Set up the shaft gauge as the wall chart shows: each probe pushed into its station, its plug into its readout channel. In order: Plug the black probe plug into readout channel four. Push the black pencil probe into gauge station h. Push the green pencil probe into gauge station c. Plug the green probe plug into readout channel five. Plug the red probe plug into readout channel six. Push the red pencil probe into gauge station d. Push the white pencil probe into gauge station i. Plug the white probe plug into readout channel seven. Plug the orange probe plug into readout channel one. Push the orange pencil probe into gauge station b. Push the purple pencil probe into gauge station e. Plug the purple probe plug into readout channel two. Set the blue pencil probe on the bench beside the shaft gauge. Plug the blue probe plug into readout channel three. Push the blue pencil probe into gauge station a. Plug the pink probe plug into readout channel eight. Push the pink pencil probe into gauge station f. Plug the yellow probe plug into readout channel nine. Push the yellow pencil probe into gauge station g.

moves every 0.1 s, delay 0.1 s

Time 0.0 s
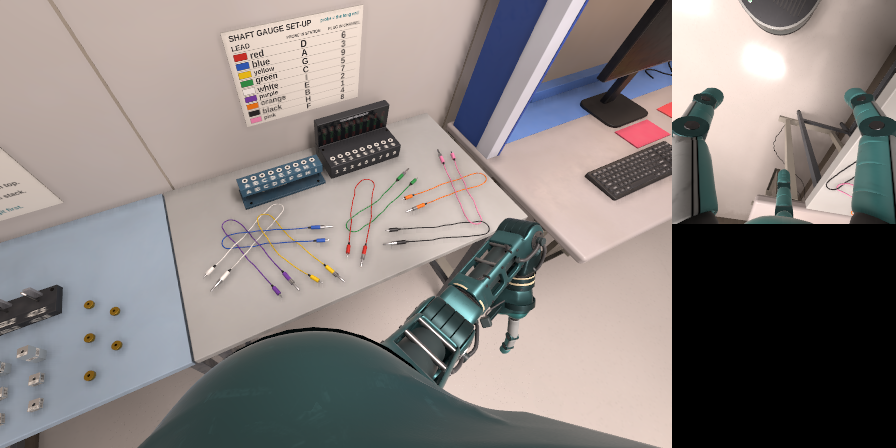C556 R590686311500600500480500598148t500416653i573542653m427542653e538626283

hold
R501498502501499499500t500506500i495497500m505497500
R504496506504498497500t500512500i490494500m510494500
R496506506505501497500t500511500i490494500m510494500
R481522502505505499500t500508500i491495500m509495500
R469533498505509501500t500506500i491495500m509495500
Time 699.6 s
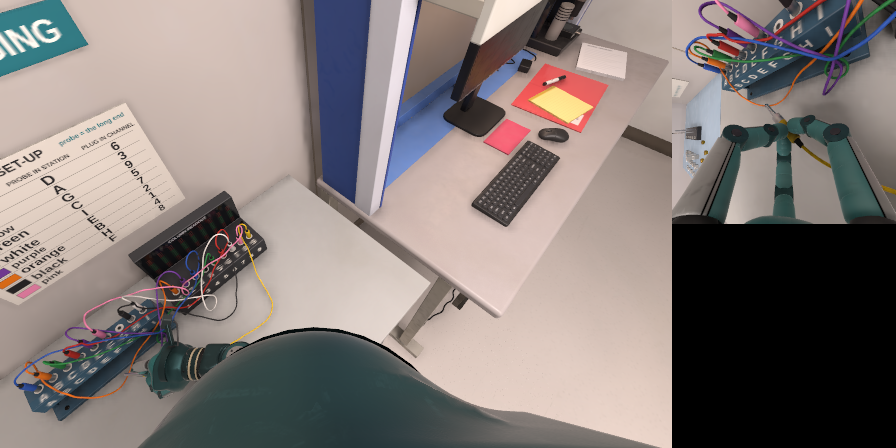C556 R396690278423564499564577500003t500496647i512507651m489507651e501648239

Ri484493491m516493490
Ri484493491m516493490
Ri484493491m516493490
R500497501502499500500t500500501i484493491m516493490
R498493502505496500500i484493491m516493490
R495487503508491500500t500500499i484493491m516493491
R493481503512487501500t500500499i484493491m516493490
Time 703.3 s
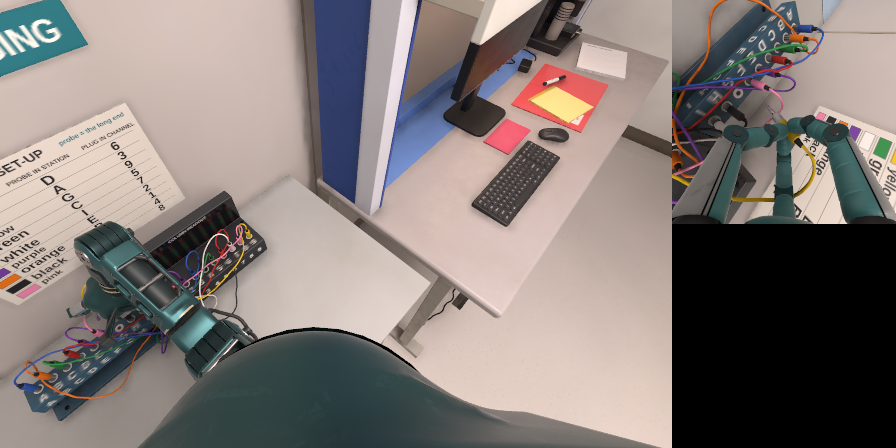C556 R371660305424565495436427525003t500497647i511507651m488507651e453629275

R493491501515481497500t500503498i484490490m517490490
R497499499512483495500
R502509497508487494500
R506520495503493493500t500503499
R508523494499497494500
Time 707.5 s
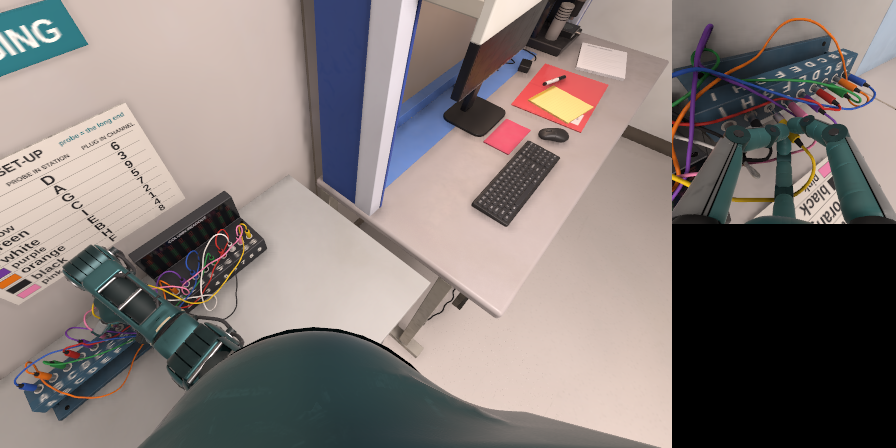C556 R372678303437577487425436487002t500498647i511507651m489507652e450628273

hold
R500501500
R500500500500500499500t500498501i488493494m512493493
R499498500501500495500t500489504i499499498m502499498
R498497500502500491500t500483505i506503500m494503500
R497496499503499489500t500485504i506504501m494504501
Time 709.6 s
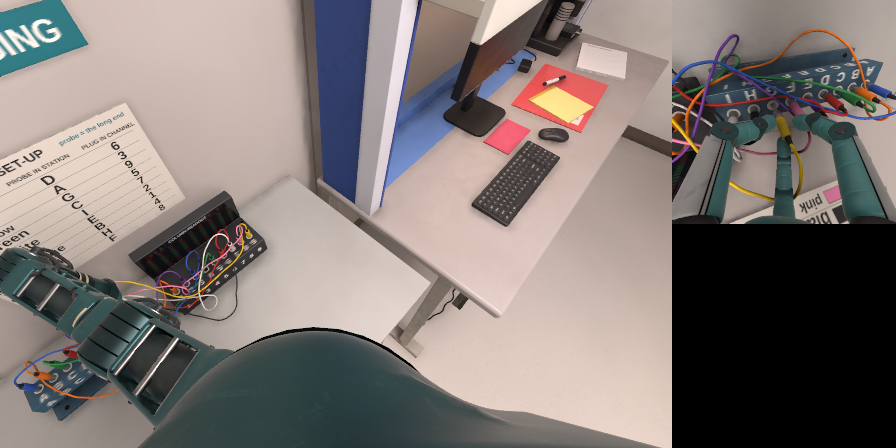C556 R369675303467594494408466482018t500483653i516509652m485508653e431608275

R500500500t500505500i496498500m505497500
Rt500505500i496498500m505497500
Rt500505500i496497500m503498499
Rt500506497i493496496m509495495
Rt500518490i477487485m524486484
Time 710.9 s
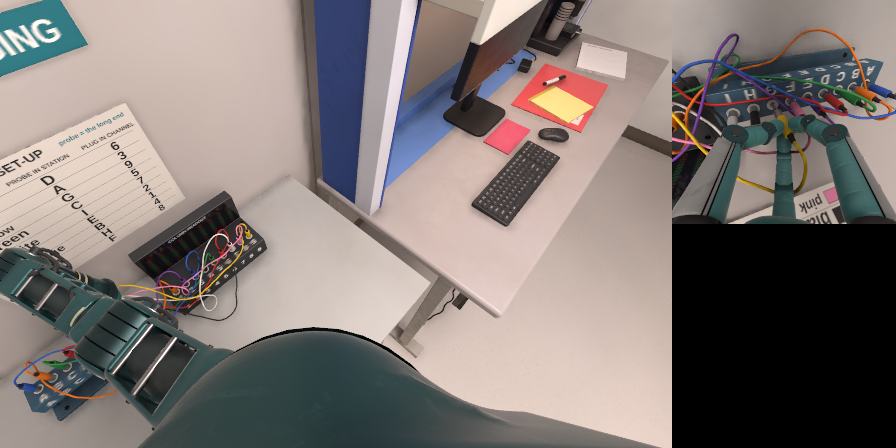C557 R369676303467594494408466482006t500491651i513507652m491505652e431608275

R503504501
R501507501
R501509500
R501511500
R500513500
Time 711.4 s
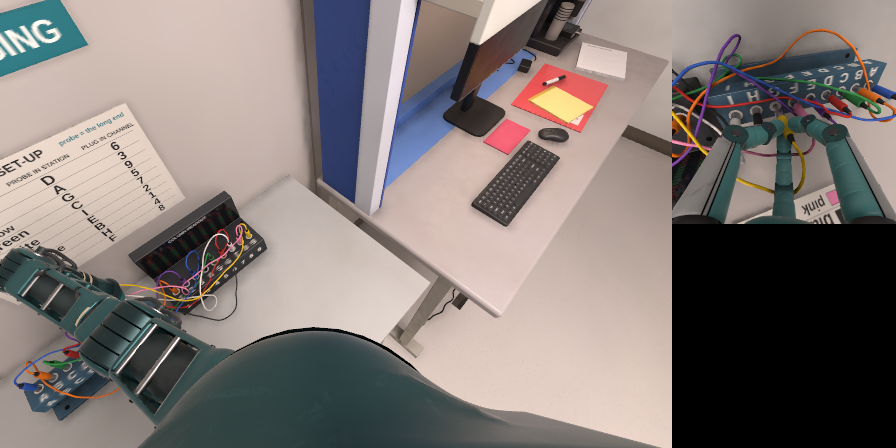C556 R370678303466594494408466482005t500492651i513507652m491505652e431609275

R500513500
R500516499
R500519499
R499521499
R499516500
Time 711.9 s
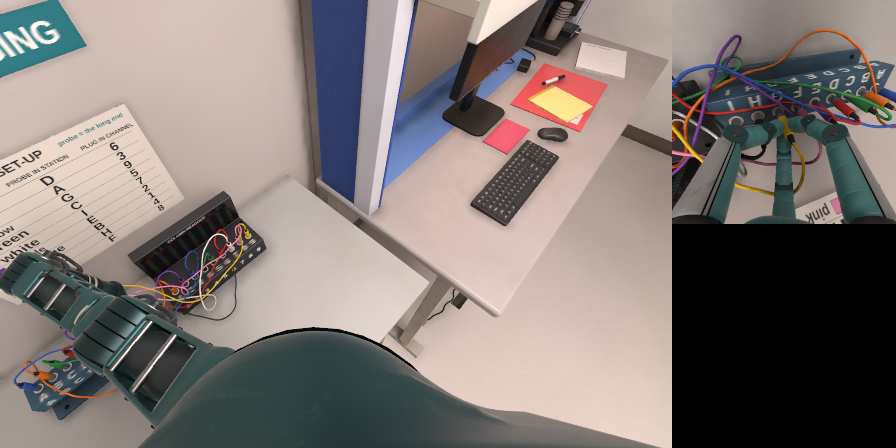C556 R369682304466594494408466482005t500492650i513507652m491505652e429606276

R500514499
hold
hold
R499511499
R499507499
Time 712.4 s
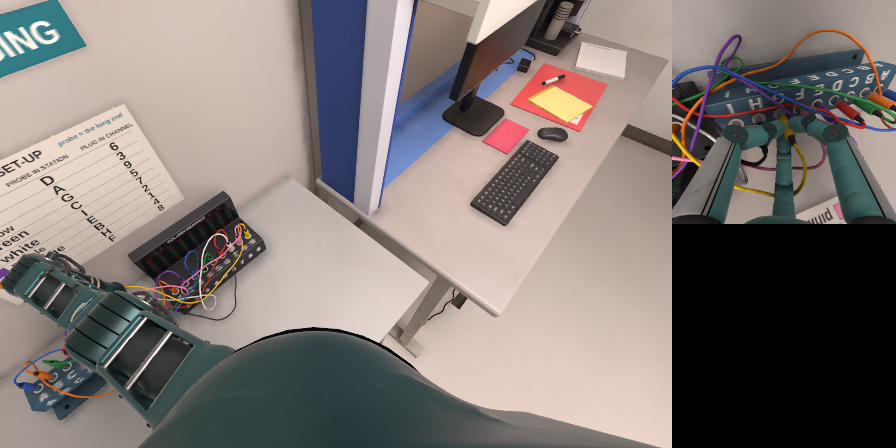C556 R368682304466594494408465482005t500493650i513507652m491505652e428605277

R499504499
R499502499
R499500499
R499499499
hold
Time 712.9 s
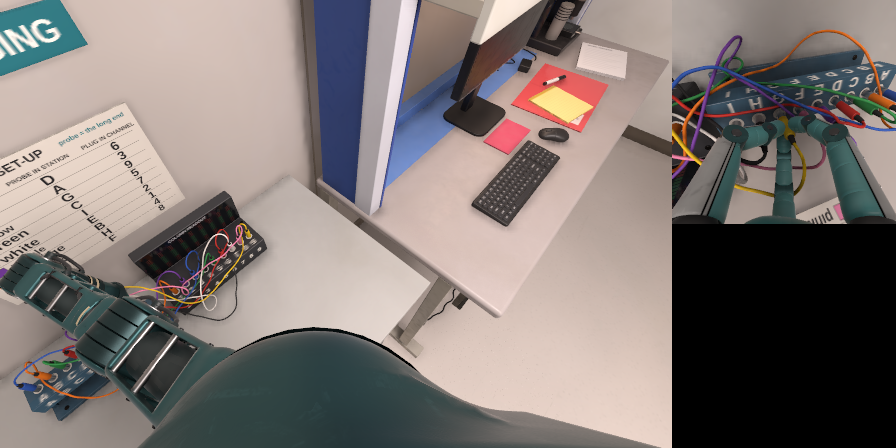C557 R370681303467594494408466482005t500493650i513507652m491505652e431608275

R499499499
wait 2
R500499500t500523484i466480471m533481470
R500500500t500509493i480489486m517490486
Rt500491501i500500498m497502498
Rt500485502i507504500m489506500
Rt500484503i508505501m488507501
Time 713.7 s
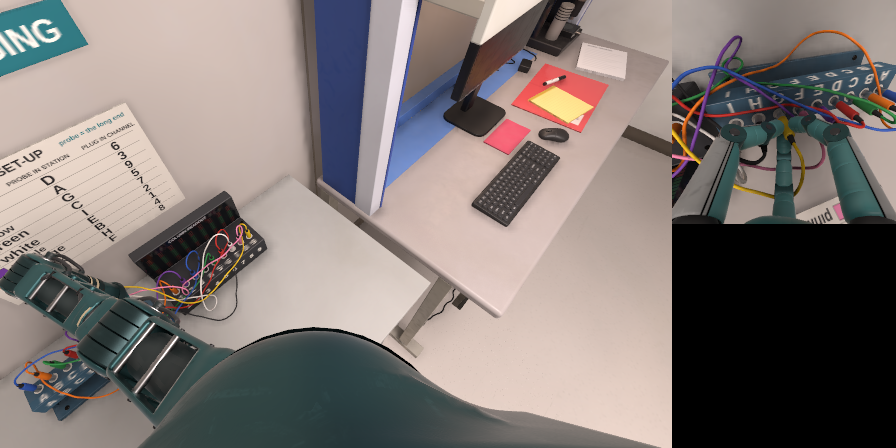C556 R370681303467594494408466482011t500488650i514508652m489506651e431608275

Rt500491502i508504501m489507502
R501498501t500498500i503502500m492505501
R501496501
R502490501i499499500
R504484501m499501500
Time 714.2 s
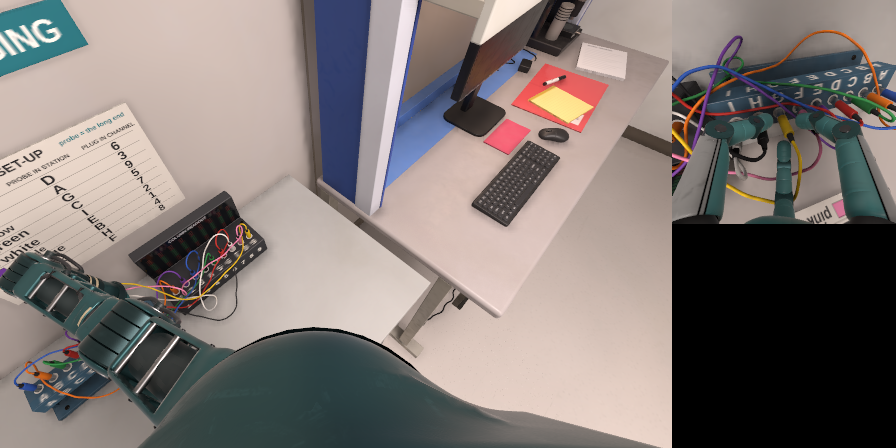C556 R370680304467594494408466482033t500476652i521512652m476514652e432609275

R503480502499499499500
R502480502498499498500m501500500
R500484503498499498500m501499500
R500491502498499498500m502499500
Rm502499500
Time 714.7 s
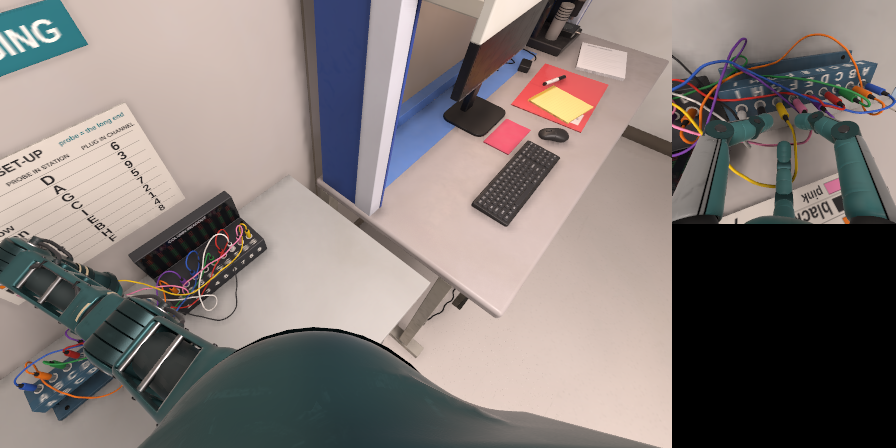C556 R371671304469595491407468482032t500476652i520512652m477513652e431607277

hold
R500500500m502499500
hold
hold
hold
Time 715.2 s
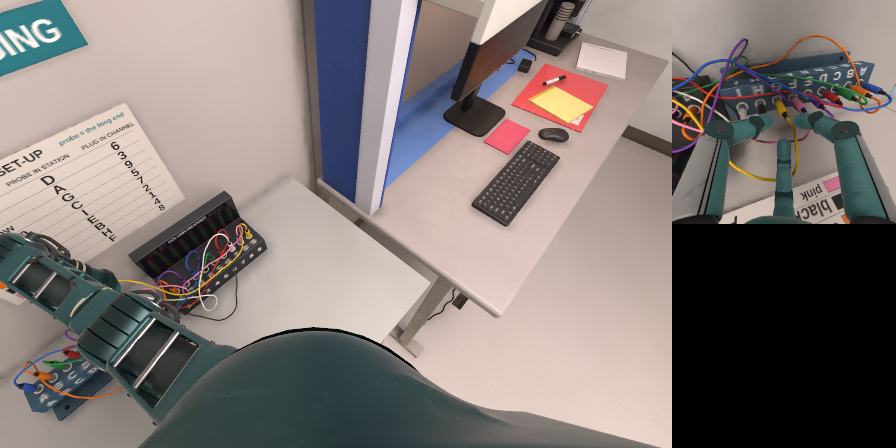C556 R371670305470595491407468482030t500476652i520512652m480511652e431607277

hold
R496493502501499502500t500494500i505503500m494503500
R493485504502498503500t500490500i509505500m491505500
R493484503500495503500m491505500
R496486500497491503500m492504500
R501490496493488501500m497502500
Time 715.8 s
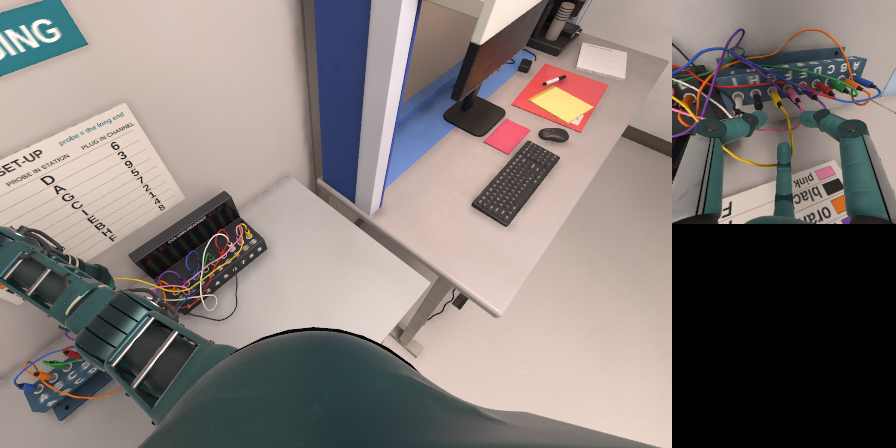C556 R369665306466594489409465476048t500467652i528516652m472516652e431606278

R504492494492487498500
R504491494491487498500
R505490494491487498500
R505490494492488498500m500500501
R505491495493490499500
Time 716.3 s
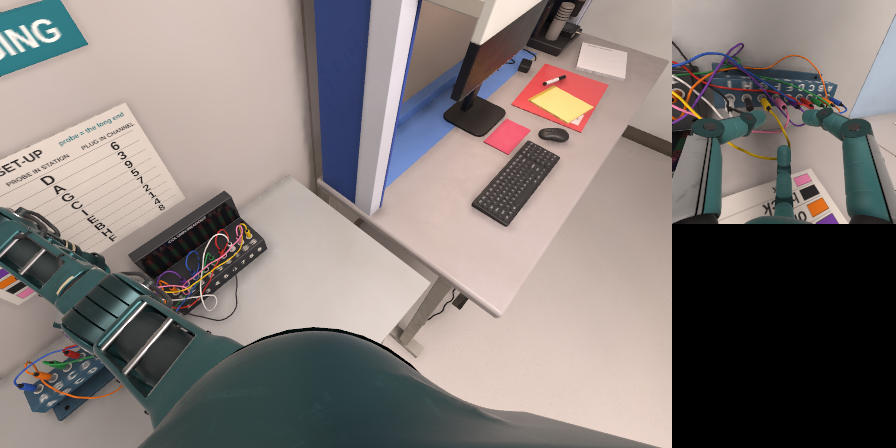C557 R371660302474591467416462461050t500467652i529517652m471517652e429598282

R504492496495492499500
R503493497496494499500
R502495497497496500500
R502498498499498500500
hold
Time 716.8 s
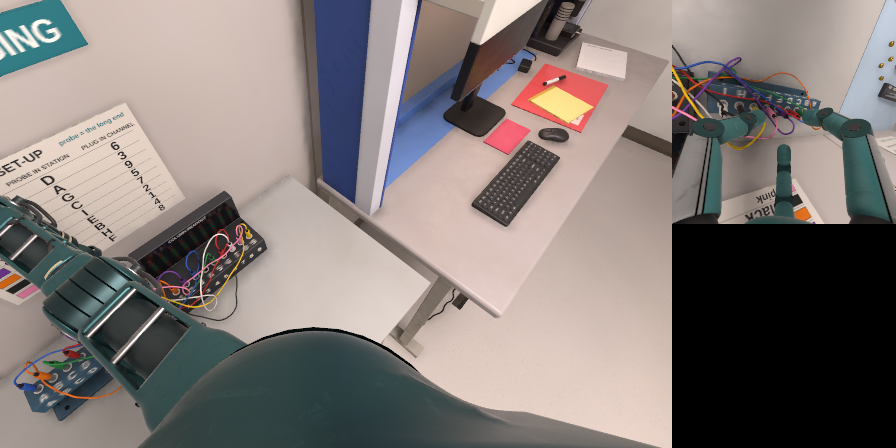C556 R373656300480588457421460454050t500467652i529517652m471517653e428595283

hold
hold
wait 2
R497501502501499503500
R495501504503499506500
R494500505505499509500
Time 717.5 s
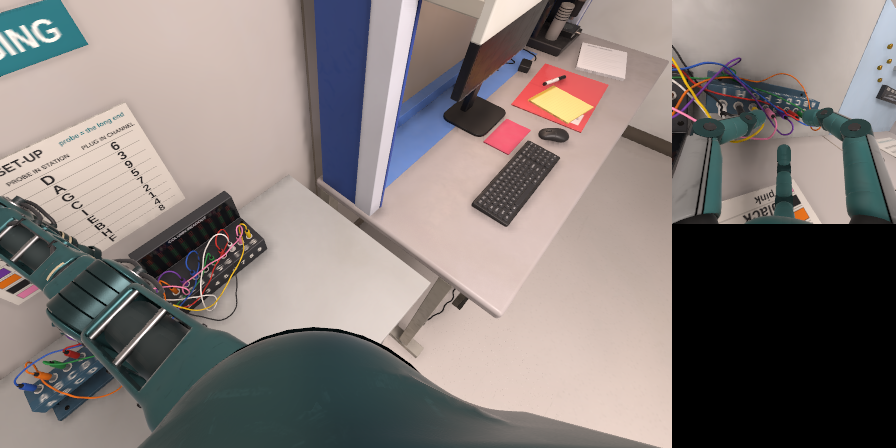C556 R372656300478588458422458453050t500467652i529517652m471517653e429597283

R494500505506499511500
R496500503507498513500
R500499501508499514500
R505499498508500515500
R510499495508500515500
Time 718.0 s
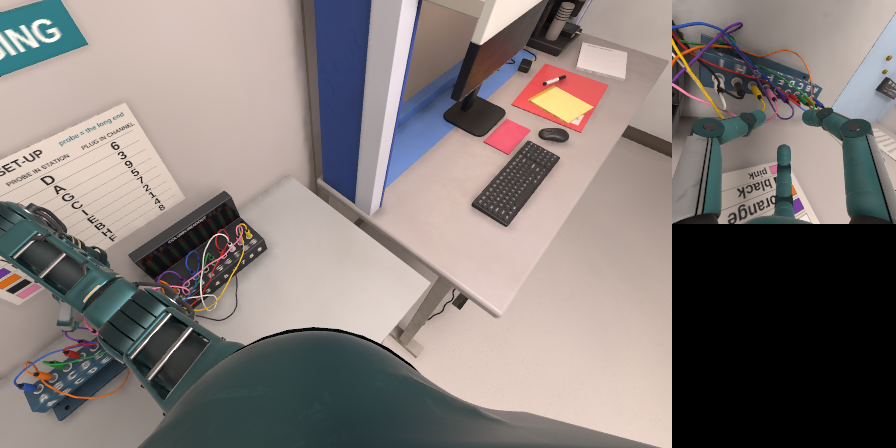C557 R370656302461586468433449446050t500467652i529517652m471517653e436612279

R515498491508500515500
R518496489509501514500
R518495488508501513500
R517494488506501512500
R514495491505500509500
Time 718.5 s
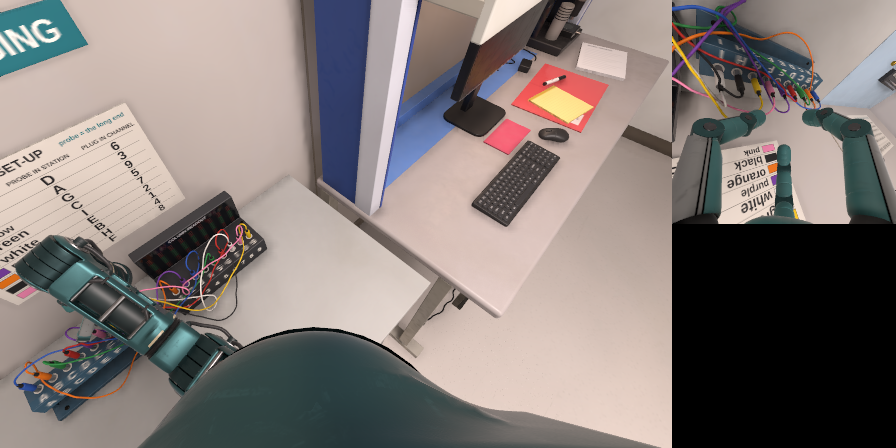C556 R378654297437576482448442437050t500467652i529517652m471517653e456634267

R511496493504500506500
R507497495502500504500
R504498497501500503500
R502500499
hold
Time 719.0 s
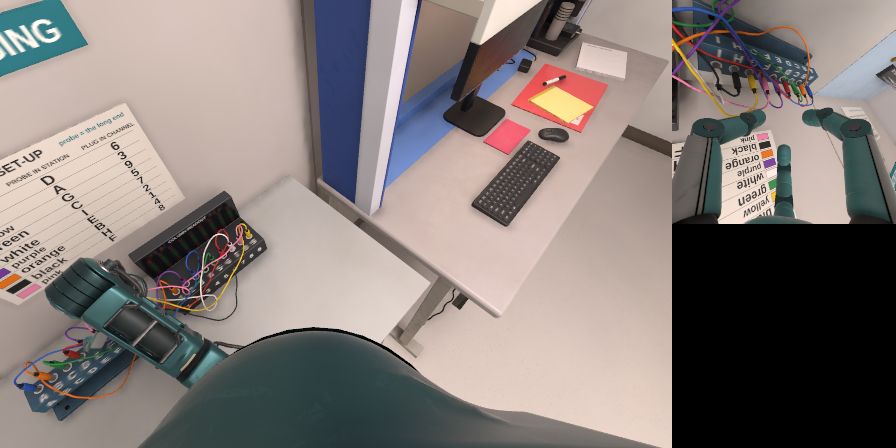C556 R382652294430570487453441434050t500467652i529517652m471517653e462638263

hold
hold
hold
B496500500
B486500500
B471500500
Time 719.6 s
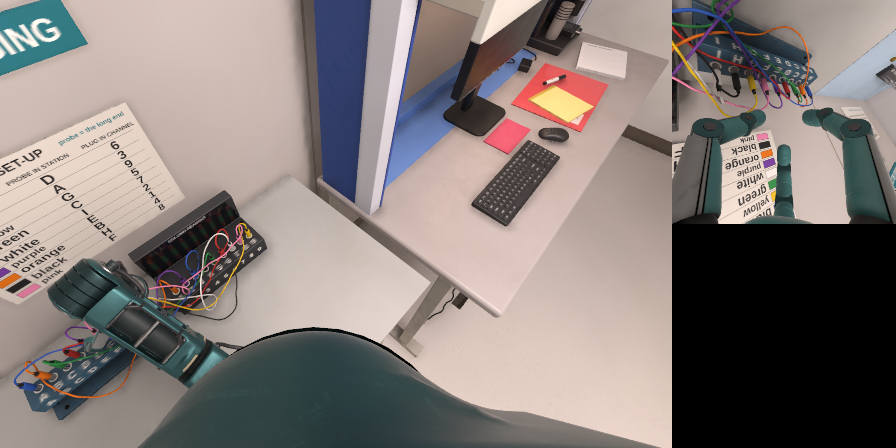C557 R382652294430570486453440435050t500467652i529517652m471517653e462638262

R501498496 B458500500
B448500500
B442500500
B442500500
B447500500
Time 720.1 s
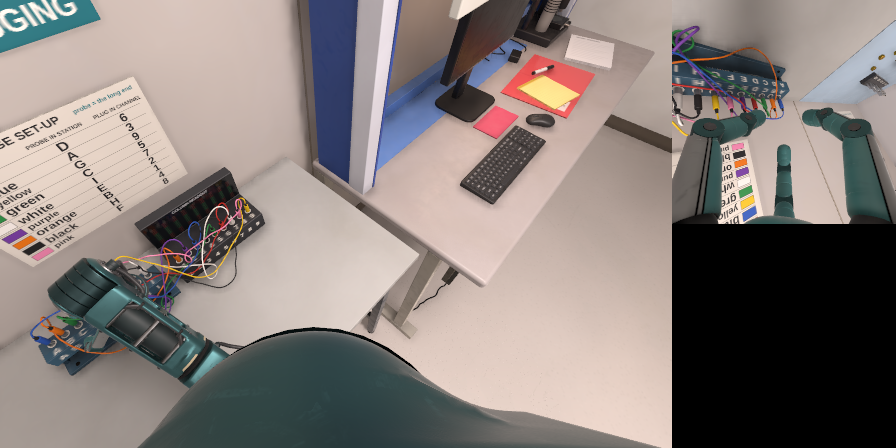C556 R382652295430570487453441434050t500467652i529517652m471517653e461638265

B456500500
R499501504500500500500 B467500500
B482500500
hold
hold
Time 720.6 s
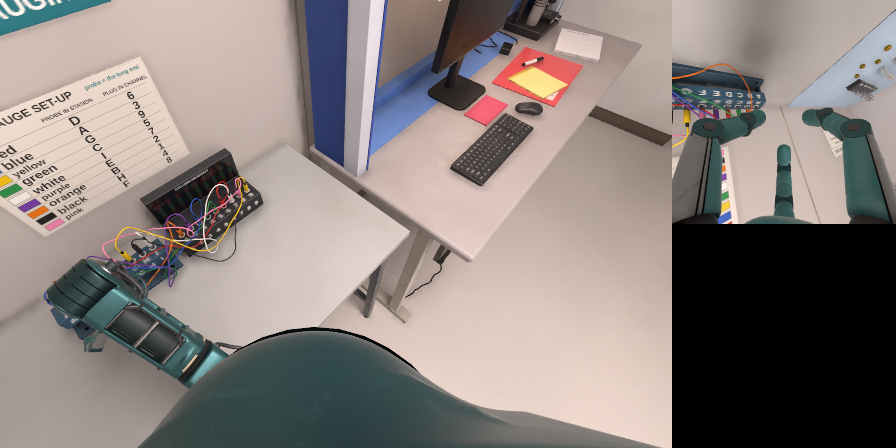C556 R382652295430570487453441434050t500467652i529517652m471517653e461639265

hold
hold
hold
hold
hold
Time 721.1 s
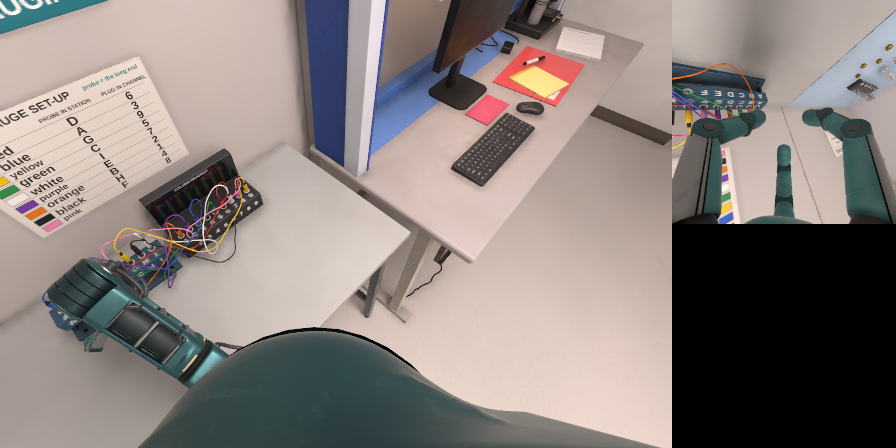C556 R382652294430570487453441434050t500467652i529517652m471517653e462638263

hold
hold
hold
hold
hold
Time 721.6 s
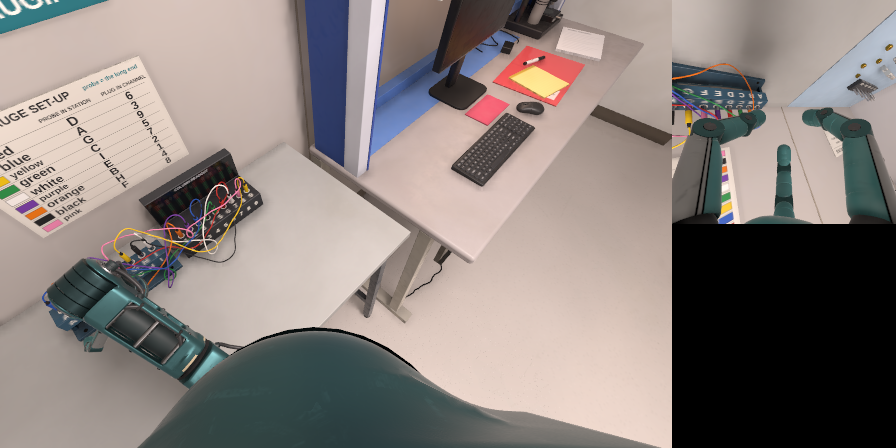C557 R382652294430570487453441434050t500467652i529517652m471517653e462638263

hold
hold
hold
hold
hold
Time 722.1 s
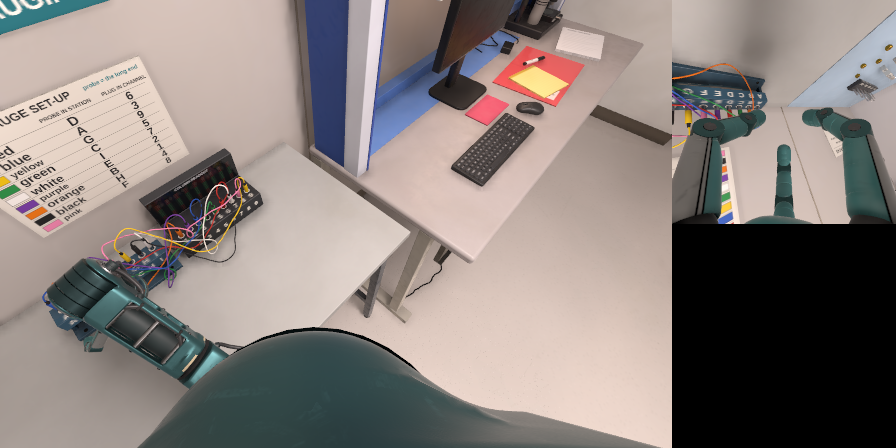C557 R382652294430570487453441434050t500467652i529517652m471517653e462638263

hold
hold
hold
hold
hold
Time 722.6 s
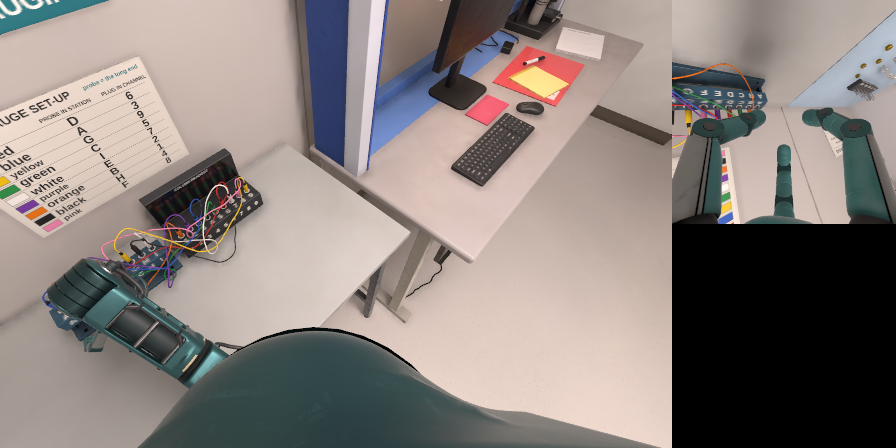C557 R382652294430570487453441434050t500467652i529517652m471517653e462638263

done
